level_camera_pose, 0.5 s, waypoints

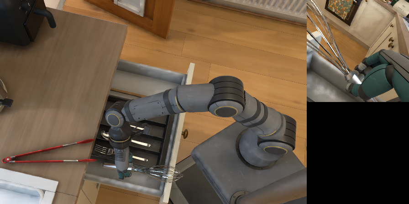R 12 1114 243, 25 97 -5, -22 1 -98, 14, tips 13 27 104, 18 53 105, 3 54 105. Camera 1249, 7 92 39, 100 -8 0
R503778311525597495478501402014t500500500i500500500m500500500

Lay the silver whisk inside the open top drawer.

R497787312525597494475500403000t502517494i499488496m500495498
